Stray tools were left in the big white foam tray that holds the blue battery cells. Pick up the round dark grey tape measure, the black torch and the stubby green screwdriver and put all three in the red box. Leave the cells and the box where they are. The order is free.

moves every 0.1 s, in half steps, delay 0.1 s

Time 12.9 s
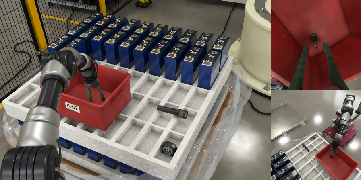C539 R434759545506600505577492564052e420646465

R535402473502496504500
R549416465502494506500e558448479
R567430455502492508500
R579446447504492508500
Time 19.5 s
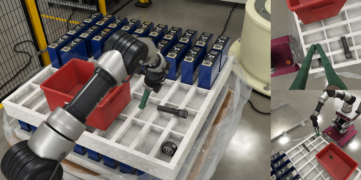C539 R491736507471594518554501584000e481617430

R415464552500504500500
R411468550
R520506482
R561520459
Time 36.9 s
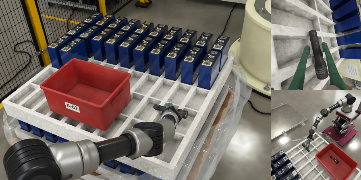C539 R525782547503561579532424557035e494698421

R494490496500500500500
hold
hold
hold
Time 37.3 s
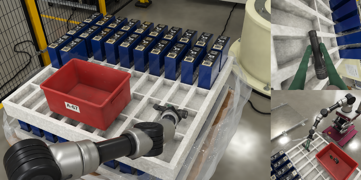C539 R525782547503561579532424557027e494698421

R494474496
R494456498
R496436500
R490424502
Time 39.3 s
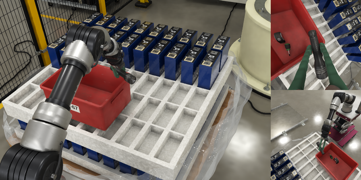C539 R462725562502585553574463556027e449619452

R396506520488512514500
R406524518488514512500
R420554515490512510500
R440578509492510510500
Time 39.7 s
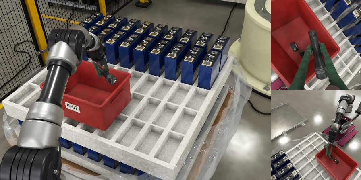C539 R440729567499590545582475552027e433624458

R468594501
R488600496500502502500
R496604494
R500602494500500500500
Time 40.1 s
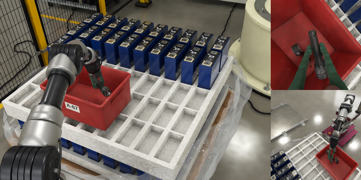C539 R434748568497591541585480549027e428640464

R500596494
R502588494
R502570496
R500550494
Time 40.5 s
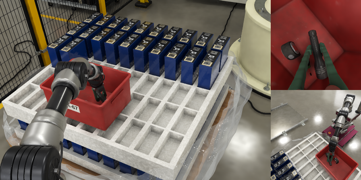C539 R434770568497591541585481550027e428660466

R498530492
R498520492
R498508492
hold
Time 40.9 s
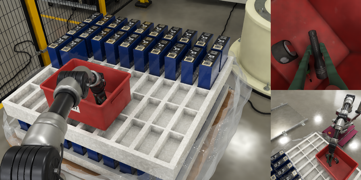C539 R435780568497591541585481550027e428670466

hold
hold
R498496492500500500525
hold
hold
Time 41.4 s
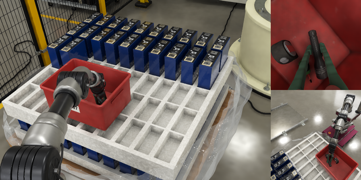C539 R435780568497591541585480549027e428670466

hold
R500494492
R500482492
R498464492
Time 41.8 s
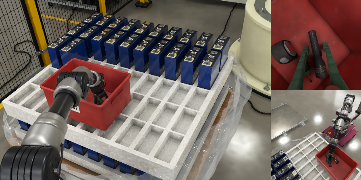C539 R435780568497591541585481549052e428670466

R498444494
R500432494e514482500
R498418496
R498408496
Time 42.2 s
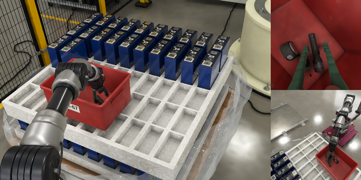C539 R435770568497591542585480549052e429659466

R498402496
R500406496
R498406498
R496408498
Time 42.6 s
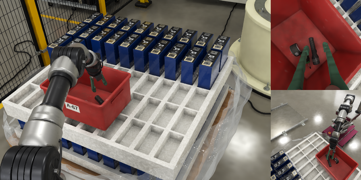C539 R435749568497591542585480549052e429641464

R496418498
R498432496
R498450496
R498462496
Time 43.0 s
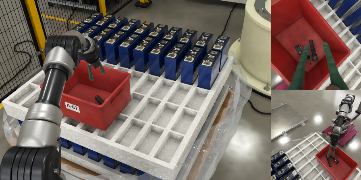C539 R435732568497591542585480549052e428630461

R498480496
hold
hold
hold
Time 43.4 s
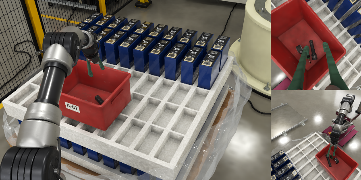C539 R435727568497591541585480549052e427627460

hold
hold
hold
R498500494
hold
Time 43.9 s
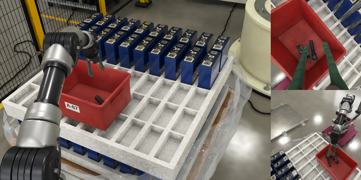C539 R435727568497591541585481549052e428627460

hold
hold
hold
hold
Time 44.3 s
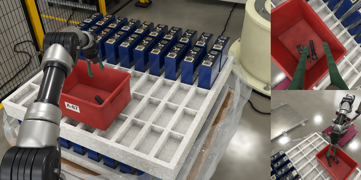C539 R434727568497591541585481549052e428627460

hold
hold
hold
hold
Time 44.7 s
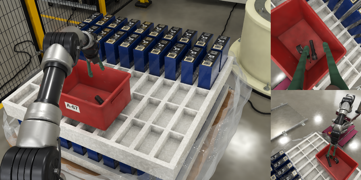C539 R434727568497591541585481549052e428627460

hold
hold
hold
hold
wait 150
done
